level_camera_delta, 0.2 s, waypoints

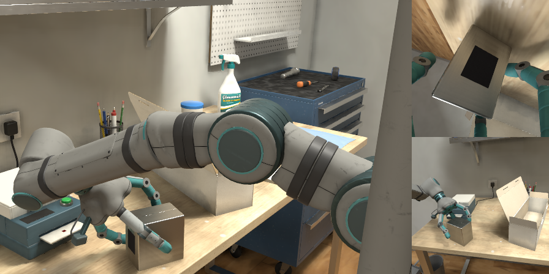R -111 530 966, 61 71 35, -50 0 87, 112, tips 0 -91 179, 46 26 179, -45 27 179. Camera 598, 1 31 95, 100 -4 0

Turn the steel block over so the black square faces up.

R500500500500500500481t500527502i490494501m510494501
